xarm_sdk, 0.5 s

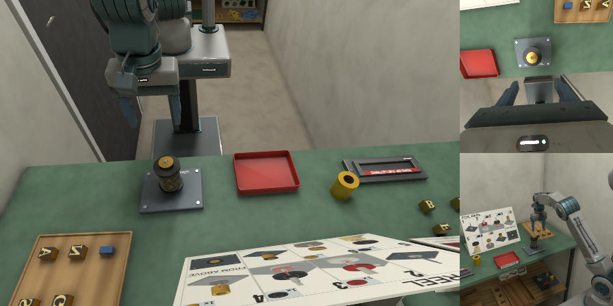R 659 -9 211, -1 0 -100, 0 -100 0, 75. Camera 1046 75 562, -63 12 -77, 13 99 4
arm.set_servo_cartesian([658.8, -8.9, 211.4, 179.9, 0.3, 0.0])
arm.set_gripper_position(580)

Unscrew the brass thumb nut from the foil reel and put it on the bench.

arm.set_servo_cartesian([671.7, -1.7, 209.2, 180.0, 0.0, 0.0])
